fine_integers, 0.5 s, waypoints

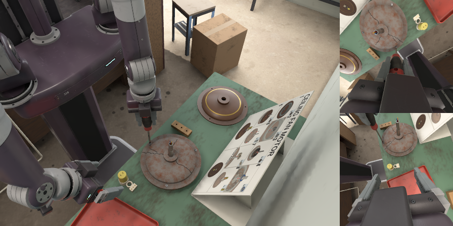R 369 -183 206, 4 58 -82, 100 -7 0, 94. L 326 31 204, 0 0 -100, -72 -70 0, 33. Base. Camera 676 -288 865, -38 47 -80, 78 63 0
36866,-18318,20611,-19411,-18122,-6170,9398,32584,3104,20412,28910,-12240,1,3323,0,0,0

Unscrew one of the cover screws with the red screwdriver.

36875,-18307,20607,-19415,-18125,-6164,9398,31959,2930,20441,21997,-22468,62,2340,-9,6,0
